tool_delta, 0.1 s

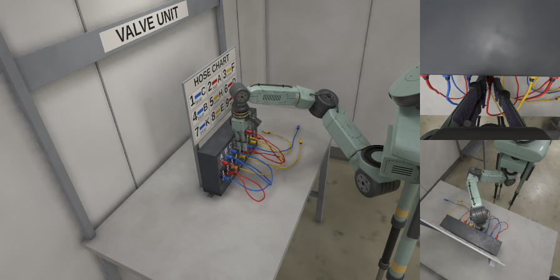R 57 760 1108, 0 100 0, 48 0 88, 13. Base. Camera 934, -6 54 84, 99 11 0

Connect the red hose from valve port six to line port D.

R508499499500501500487 B500500500
